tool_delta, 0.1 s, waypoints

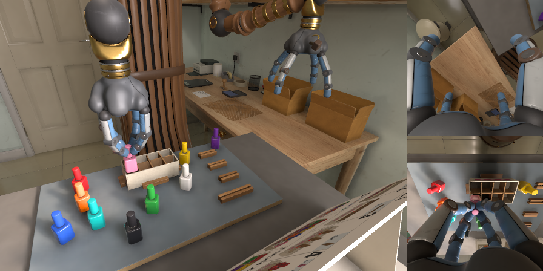R -183 307 485, -1 100 0, 95 1 -30, 11, tips 0 -15 178, 15 0 179, 0 15 179, -15 0 179. L 335 227 793, 0 100 -1, -79 -1 -61, 195, tips 0 110 179, 110 0 179, 0 -110 179, -110 0 179. Camera 445, 1 49 87, 100 -2 0

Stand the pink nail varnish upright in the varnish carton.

R501500508499500500489t500510494i484501491m500485491r514499492 L501500500501499500500
